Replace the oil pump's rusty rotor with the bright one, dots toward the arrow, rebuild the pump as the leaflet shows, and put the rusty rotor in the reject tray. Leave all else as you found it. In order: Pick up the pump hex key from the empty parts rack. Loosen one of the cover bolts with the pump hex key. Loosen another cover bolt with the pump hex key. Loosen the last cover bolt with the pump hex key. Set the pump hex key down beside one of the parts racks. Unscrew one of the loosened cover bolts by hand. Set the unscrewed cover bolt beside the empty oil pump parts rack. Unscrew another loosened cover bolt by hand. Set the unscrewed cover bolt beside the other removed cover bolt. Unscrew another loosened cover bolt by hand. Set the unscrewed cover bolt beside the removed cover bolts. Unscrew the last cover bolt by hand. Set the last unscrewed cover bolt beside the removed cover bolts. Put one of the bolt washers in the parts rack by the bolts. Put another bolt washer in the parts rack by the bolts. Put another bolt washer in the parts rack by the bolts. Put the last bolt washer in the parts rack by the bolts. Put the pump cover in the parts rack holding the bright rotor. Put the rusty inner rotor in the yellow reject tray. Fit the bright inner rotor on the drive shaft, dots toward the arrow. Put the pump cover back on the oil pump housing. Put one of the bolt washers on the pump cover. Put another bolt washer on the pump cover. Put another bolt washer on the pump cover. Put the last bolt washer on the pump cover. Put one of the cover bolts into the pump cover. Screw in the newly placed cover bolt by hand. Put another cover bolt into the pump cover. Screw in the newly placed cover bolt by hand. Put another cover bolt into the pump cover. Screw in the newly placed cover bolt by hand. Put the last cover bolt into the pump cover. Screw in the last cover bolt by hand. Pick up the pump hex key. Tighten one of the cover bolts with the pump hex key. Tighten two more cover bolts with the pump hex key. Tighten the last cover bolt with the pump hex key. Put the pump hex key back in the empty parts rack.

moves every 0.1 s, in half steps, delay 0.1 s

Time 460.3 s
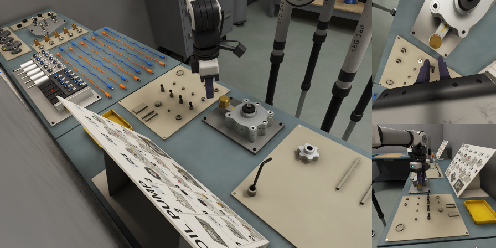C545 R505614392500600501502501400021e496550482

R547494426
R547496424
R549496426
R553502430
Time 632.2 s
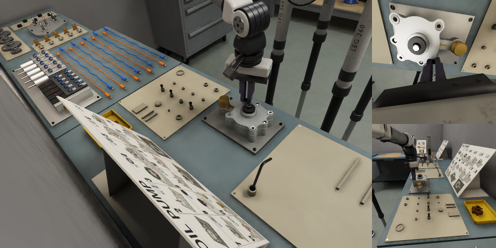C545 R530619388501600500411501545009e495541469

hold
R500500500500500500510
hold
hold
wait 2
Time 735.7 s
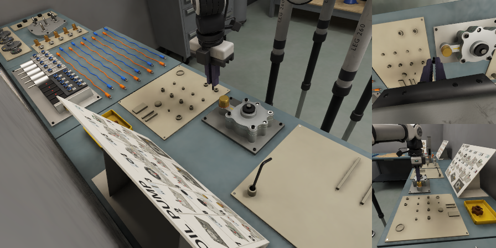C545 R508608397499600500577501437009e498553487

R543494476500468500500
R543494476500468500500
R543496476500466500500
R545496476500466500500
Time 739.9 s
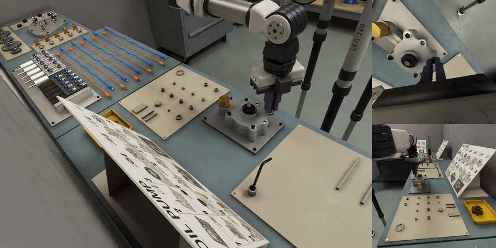C545 R544617374500600500598500521009e490557446

hold
R500504500e500510500
R502506500
R500506500
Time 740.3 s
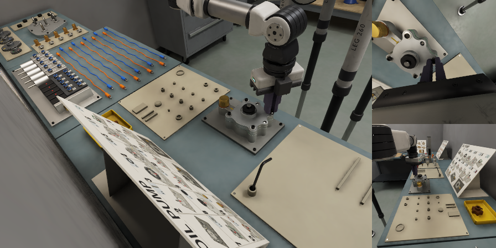C545 R544618374500600500598500521009e490558446

R500500500
hold
hold
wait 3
R502500502500508500500
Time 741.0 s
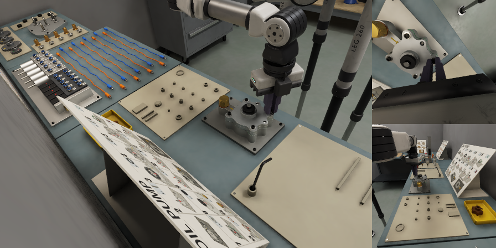C545 R544618373500600500598500521009e490558446

R502502502500530500500
R502502502500554500500
R502502502500574500500
R502502502500588500500
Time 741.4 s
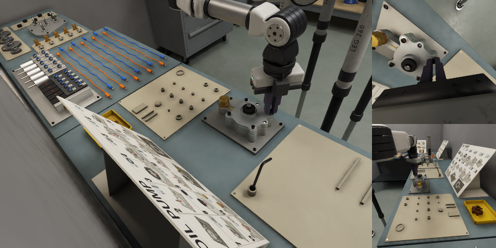C545 R544618373499600500600501500009e490558446

R502502502500592500500
R502502502500594500500
R502504502500594498500
R502502502500594498500
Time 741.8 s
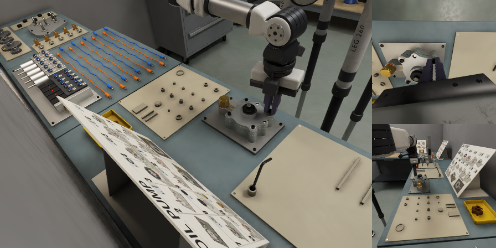C545 R544618373499600500578501438009e490555446

R502502502502594500500
R502502502502594500500
R502502502500594498500
R502502502500594498500
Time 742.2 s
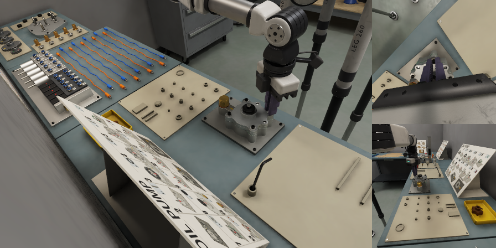C545 R544618373499600501519501402009e491552446

R502504502500594500500
R502502502500594500500
R502502502500592500500
R502502502500592498500
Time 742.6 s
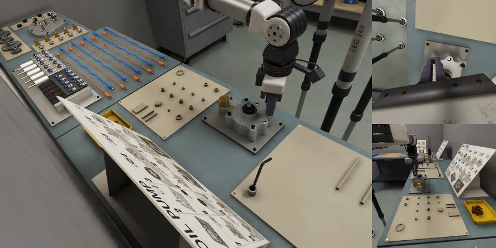C545 R544618373500600500451500413009e491549446

R502502502502594498500
R502502502502594500500
R502504502500594500500
R502502500500594500500
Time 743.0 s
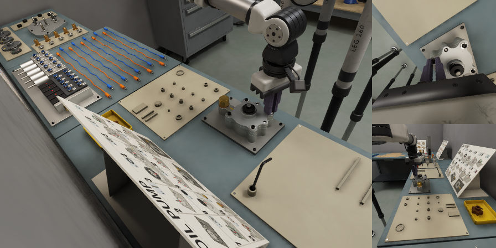C545 R544618373500600501407500464009e492546446

R502502500500594500500
R502502502500594500500
R502502502500594498500
R502502502500594498500
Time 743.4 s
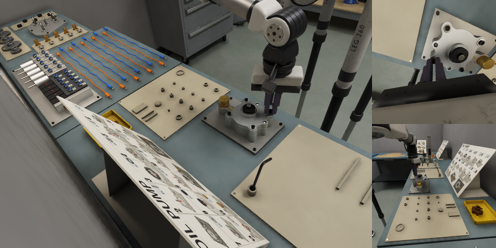C545 R544618373500600500406500533009e493542446

R502502500502594500500
R502502500502592500500
R502502500500592500500
R502502502500594500500
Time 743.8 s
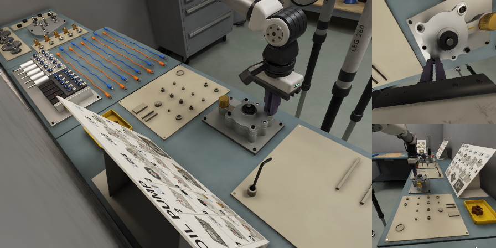C545 R544618373500600500449500586009e494537446

R502502502500594500500
R502502502500584500500
R502502502500568500500
R502502502500546498500
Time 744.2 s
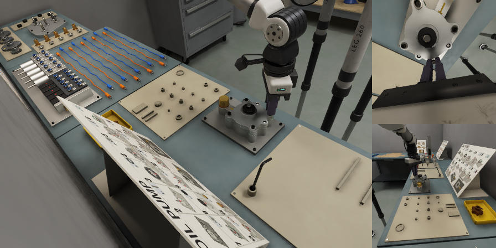C545 R544618373500600499515501599009e496532445

hold
R502502502502504500500
hold
R500500500500500500500
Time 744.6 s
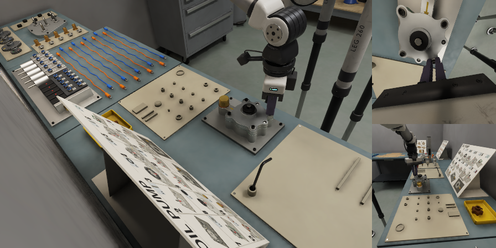C545 R544618373500600499535501594009e497530445

hold
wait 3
R500500500500500500507
hold
hold
